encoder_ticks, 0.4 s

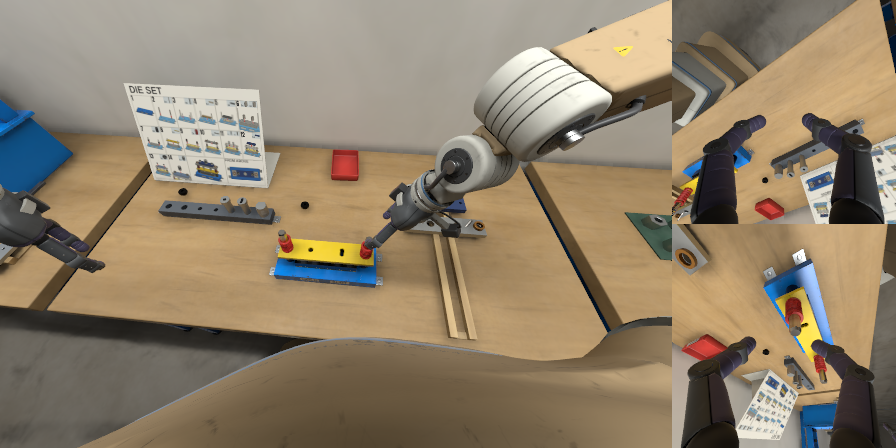R joints 114 32 -112 138 -57 -11 55, 327 -139 197, 25 27 -93, -74 67 0, 65, tips 0 -41 146, 0 41 146. L joints 137 58 -132 118 -78 19 9, 327 401 235, 0 0 -100, 70 71 0, 42, tips 0 29 146, 0 -29 147. Torso joints 541. Base. Head -9 56. Camera 88 -8 597, 55 -9 -83, -15 -99 0
3350,2411,778,3613,1398,1924,2671,65,0,-41,146,0,41,146,3612,2707,541,3391,1157,2270,2145,42,0,29,146,0,-29,147,541,0,0,2048,1949,2689

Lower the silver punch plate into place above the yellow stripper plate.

3349,2556,707,3475,1374,2064,2283,66,0,-42,146,0,41,147,3614,2707,541,3390,1156,2271,2144,42,0,30,146,0,-30,147,540,0,0,2048,1948,2689
